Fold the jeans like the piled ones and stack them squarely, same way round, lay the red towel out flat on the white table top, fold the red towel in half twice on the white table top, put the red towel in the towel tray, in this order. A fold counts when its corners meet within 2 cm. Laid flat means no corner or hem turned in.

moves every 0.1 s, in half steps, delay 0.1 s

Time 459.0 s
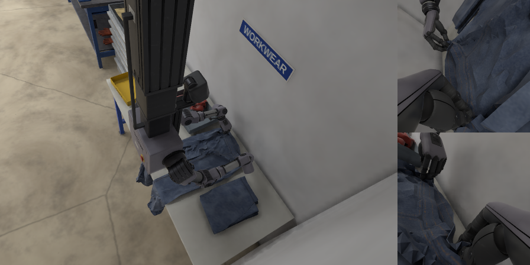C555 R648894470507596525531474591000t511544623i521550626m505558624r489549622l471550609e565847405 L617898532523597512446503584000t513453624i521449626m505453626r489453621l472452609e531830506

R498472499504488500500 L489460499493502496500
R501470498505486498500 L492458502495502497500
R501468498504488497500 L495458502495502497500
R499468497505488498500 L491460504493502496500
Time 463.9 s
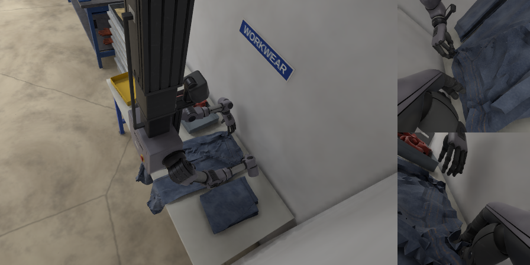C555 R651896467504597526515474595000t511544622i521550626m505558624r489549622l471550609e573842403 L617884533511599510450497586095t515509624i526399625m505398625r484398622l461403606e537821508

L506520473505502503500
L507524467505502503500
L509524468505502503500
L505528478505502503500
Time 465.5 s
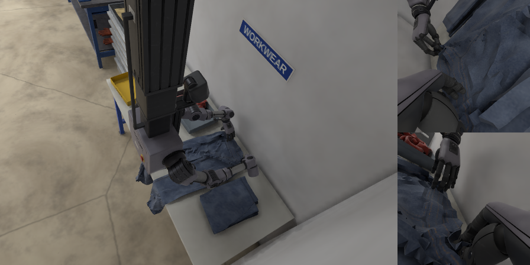C555 R651896467504597526515474595000t511544623i521550626m505558624r489549622l471550609e573842403 L618897525508599514452491587095t515509624i526399625m505398625r484398622l461403606e543813505

Re498512499 Le486546488
Re498522499 Le478564486
Re497532498 Le481568485
R500498500e497532498 Le488554489
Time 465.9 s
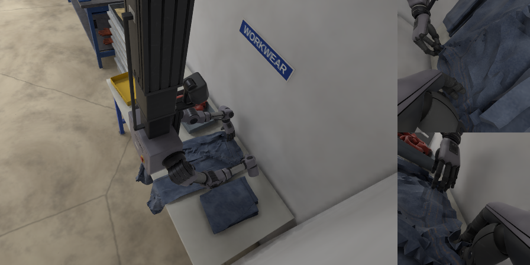C555 R651896467504597526516474595000t511544623i521550626m505558624r489549622l471550609e573845403 L618897525508599514452491587095t515509624i526399625m505398625r484398622l461403606e540821504

R502498501e498532499 Le491548491
Re500526500 Le494538494
L500502500
R502500501e500512500 Le497516496
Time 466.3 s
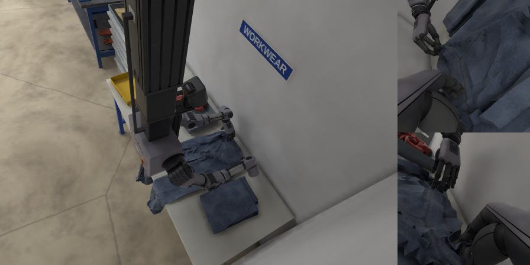C555 R651896467504597526516474595000t511544623i521550626m505558624r489549622l471550609e572852402 L618897525508599514452491587095t515509624i526399625m505398625r484398622l461403606e538831502

hold
hold
hold
hold
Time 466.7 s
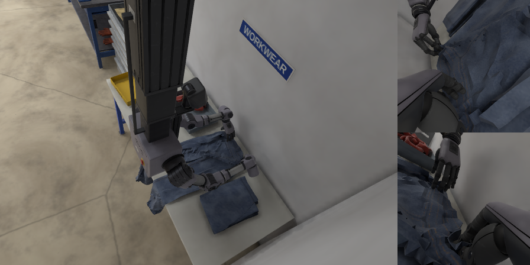C555 R651896467504597526515474595000t511544623i521550626m505558624r489549622l471550609e572853402 L618897525508599514452491587095t515509624i526399625m505398625r484398622l461403606e538833502

hold
hold
L500504500
L500508500
L500508500
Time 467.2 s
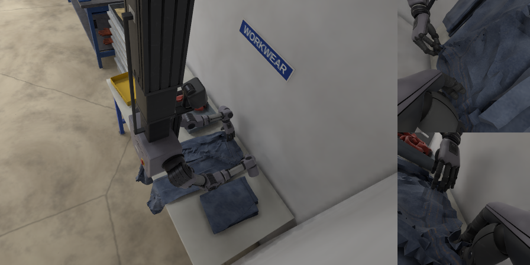C555 R651896467504597526515474595000t511544623i521550626m505558624r489549622l471550609e572853402 L618898525508599514452491587095t515509624i526399625m505398625r484398622l461403606e538833502

L500508500
L499508502
L499508502
L499506502
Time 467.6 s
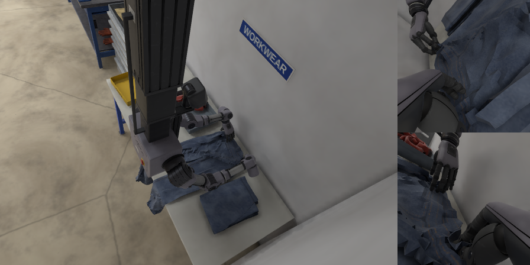C555 R651896467504597526515474595000t511544623i521550626m505558624r489549622l471550609e572853402 L618900525508599514452491587095t515509624i526399625m505398625r484398622l461403606e538833502

L500506500
L500508500
L501508503
L500500500
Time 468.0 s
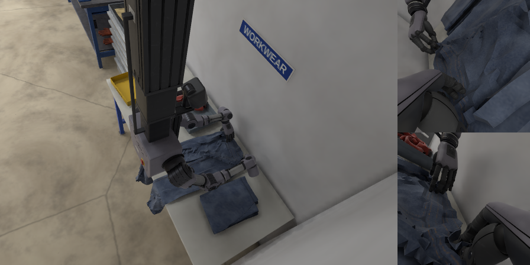C555 R651896467504597526515474595000t511544623i521550626m505558624r489549622l471550609e572853402 L618901525508599514452492587095t515509624i526398625m505398625r484398622l461403606e538833502

hold
hold
Li500500501
hold
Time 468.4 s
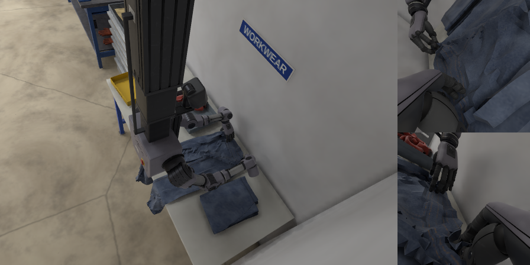C555 R651896467504597526515474595000t511544623i521550626m505558624r489549622l471550609e572853402 L618901525508599514452492587096t515509624i526398625m505398625r484398622l461403606e538833502

hold
hold
L498502503
L496502511
L493502517502498501500
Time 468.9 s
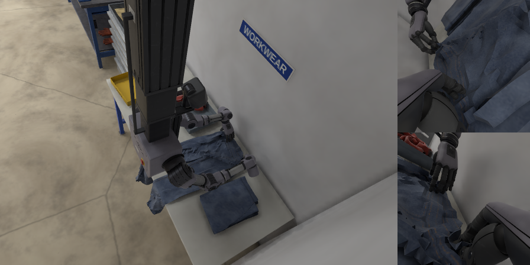C555 R651896467504597526515474595000t511544623i521550626m505558624r489549622l471550609e572853402 L618900525508599514452492587095t515509624i526398626m505398625r484398622l461403606e538833503

L494500519
L493502517503500499500
L495502518i500502501
L493502517
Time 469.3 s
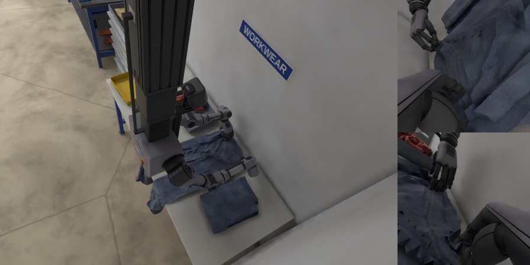C555 R651896467504597526515474595000t511544623i521550626m505558624r489549622l471550609e572853402 L617900529509599514452491587096t515509624i526397625m505398625r484398622l461403606e537833504

L494500519
L494500519i500503501
L494500519
L493502517
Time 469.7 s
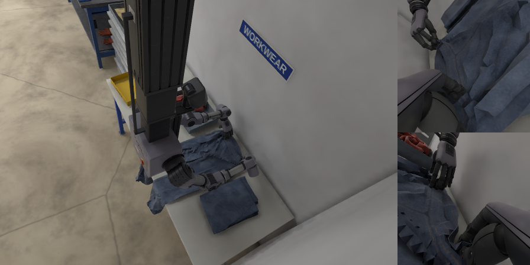C555 R651896467504597526516474595000t511544623i521550626m505558624r489549622l471550609e572853402 L615900532509599515452491587096t515509624i526398625m505397625r484398622l461403606e537832506

L493502517i500502500
L492502518i500503500
L492500518
L492500518
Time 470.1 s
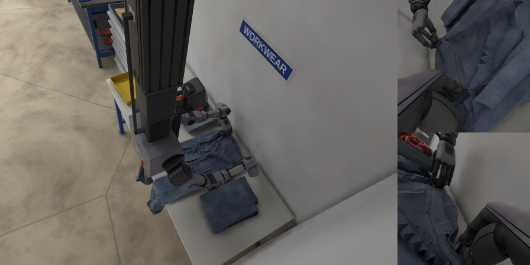C555 R651896467504597526516474595000t511544623i521550626m505558624r489549622l471550609e572853402 L614900535509599515452491587095t515509624i525400626m505397625r484398622l461403606e537831509

L495502518i500500499m500501500
L497502514502500501500i500498498
Li500496498
Li501494497
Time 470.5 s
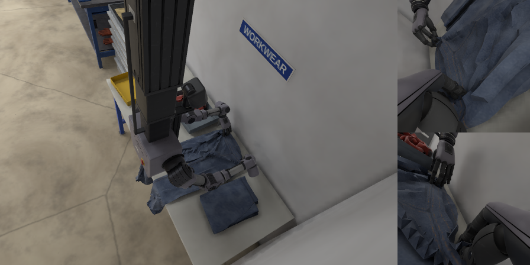C555 R651896467504597526516474595000t511544623i521550626m505558624r489549622l471550609e572853403 L613900539509599515452491587094t515509624i525402627m505398625r484398622l461403606e537830511

Li501493496
Li501492496
Li501494496
hold
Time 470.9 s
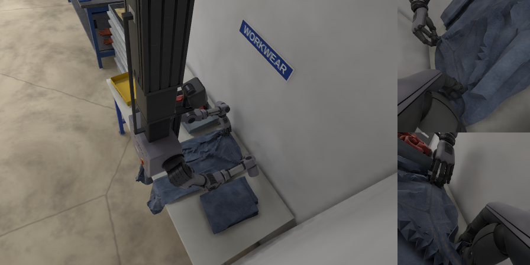C555 R651896467504597526516474595000t511544623i521550626m505558624r489549622l471550609e572853403 L613900539509598515452491587096t515509624i526395624m505398625r484398622l461402606e537829511

Li500501501
Rt509530484i498478489 Li499505503
Rt507516492i499491496m500502499r499509502l498508502 Li499506503
Rt504487501i501515501m500514501r498525502l496519502 Li499505502
